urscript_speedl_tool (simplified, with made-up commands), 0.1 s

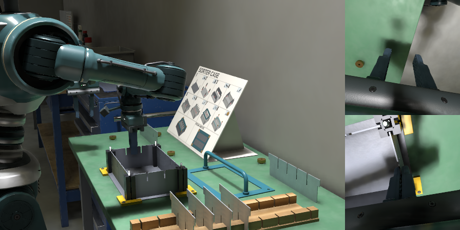R -136 464 1497, 1 100 0, -33 0 94, 1. L -323 384 1688, 0 100 0, -94 0 -33, 40. Base. Camera 529, -1 23 97, 100 3 0

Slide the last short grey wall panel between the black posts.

right: speedl(in_tool([0.000, 0.000, 0.000, 0.00, 0.00, 0.00]), a=5)
right: rq_move(254)
left: speedl(in_tool([0.000, 0.000, 0.000, 0.00, 0.00, 0.00]), a=5)
left: rq_move(163)
set_base([0.000, 0.000, 0.00])
